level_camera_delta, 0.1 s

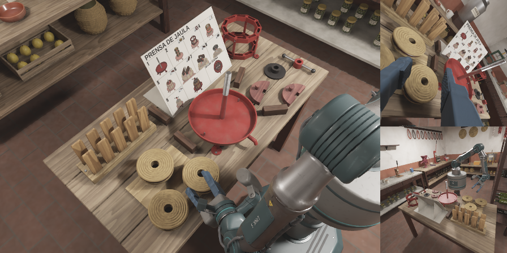R 41 822 362, -33 37 87, 68 -54 49, 57. Base. Camera 1029, 0 83 55, 100 1 0

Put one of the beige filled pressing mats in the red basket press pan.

R506513496510489491496
